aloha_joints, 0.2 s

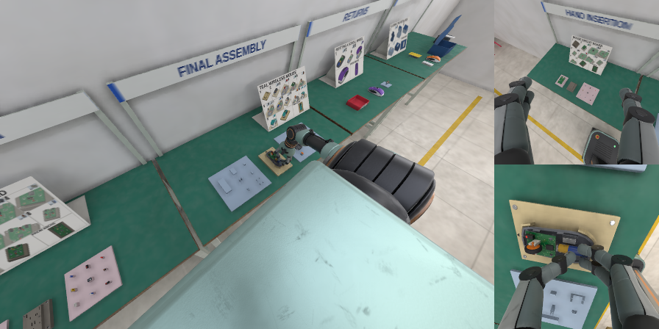R joints -6 48 70 58 -65 156, 384 -556 46, 13 8 -99, -99 -10 -14, 3, tips 0 -10 143, 12 10 144, -12 10 144. L joints 54 146 142 -60 71 -39, 305 377 700, 63 38 -68, 39 -91 -13, 126, tips 0 75 145, 12 -74 147, -12 -74 147. Torso joints 872. Base. Head -42 56. Camera 103 -47 814, 42 -38 -83, -67 -74 0
[0.938, 2.548, 2.474, -1.050, 1.243, -0.681, 1.00, 0.000, 0.075, 0.145, 0.012, -0.074, 0.147, -0.012, -0.074, 0.147, -0.103, 0.836, 1.223, 1.021, -1.141, 2.718, 0.02, 0.000, -0.010, 0.143, 0.012, 0.010, 0.144, -0.012, 0.010, 0.144, 0.872, 0.000, 0.000, 0.000, -0.733, 0.976]

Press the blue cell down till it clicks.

[0.936, 2.560, 2.473, -1.042, 1.234, -0.686, 1.00, 0.000, 0.075, 0.145, 0.012, -0.074, 0.147, -0.012, -0.074, 0.147, -0.100, 0.831, 1.214, 1.016, -1.142, 2.713, 0.00, 0.000, 0.011, 0.132, 0.012, -0.006, 0.138, -0.012, -0.006, 0.137, 0.872, 0.000, 0.000, 0.000, -0.733, 0.976]
